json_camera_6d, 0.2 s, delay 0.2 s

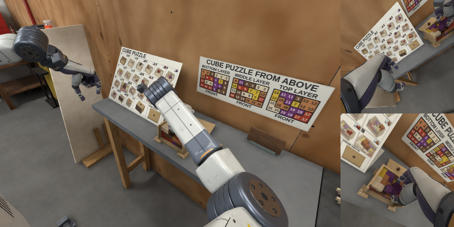R 29 49 653, 0 81 59, 65 -45 62, 22, tips 15 21 124, 15 71 125, 7 44 66, -10 41 59, -22 40 53. L -300 -74 639, 0 81 59, -65 45 -62, 29, tips 15 -16 125, 15 -77 126, 7 -43 74, -9 -40 66, -22 -39 60. Camera 516, 0 -81 -59
{"right": {"position": [0.029, 0.049, 0.653], "rotation": [-0.763, -0.383, 0.521, 0.647, -0.448, 0.617], "gripper": 0.022, "thumb": [0.015, 0.021, 0.124], "index": [0.015, 0.071, 0.125], "middle": [0.007, 0.044, 0.066], "ring": [-0.010, 0.041, 0.059], "little": [-0.022, 0.040, 0.053]}, "left": {"position": [-0.300, -0.074, 0.639], "rotation": [0.762, 0.376, -0.527, -0.647, 0.449, -0.616], "gripper": 0.029, "thumb": [0.015, -0.016, 0.125], "index": [0.015, -0.077, 0.126], "middle": [0.007, -0.043, 0.074], "ring": [-0.009, -0.040, 0.066], "little": [-0.022, -0.039, 0.060]}}

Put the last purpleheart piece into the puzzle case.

{"right": {"position": [0.029, 0.051, 0.655], "rotation": [-0.771, -0.370, 0.518, 0.637, -0.451, 0.626], "gripper": 0.007, "thumb": [0.015, 0.027, 0.123], "index": [0.016, 0.066, 0.125], "middle": [0.007, 0.044, 0.065], "ring": [-0.010, 0.041, 0.059], "little": [-0.021, 0.040, 0.053]}, "left": {"position": [-0.301, -0.074, 0.639], "rotation": [0.762, 0.376, -0.527, -0.647, 0.449, -0.616], "gripper": 0.030, "thumb": [0.015, -0.015, 0.125], "index": [0.015, -0.077, 0.125], "middle": [0.007, -0.044, 0.074], "ring": [-0.009, -0.040, 0.066], "little": [-0.021, -0.039, 0.060]}}
